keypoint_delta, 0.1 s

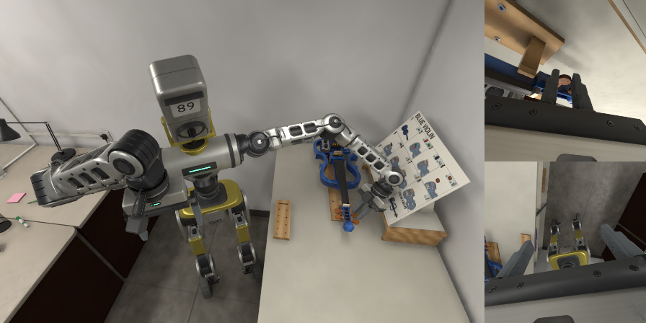R -194 436 296, 0 100 0, -97 0 -25, 110. L 402 847 589, -47 87 -13, 28 0 -96, 21. Base. Camera 931, -6 66 75, 100 9 0

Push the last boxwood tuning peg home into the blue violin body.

R500500500 L496500501494500519506500480 B500500500
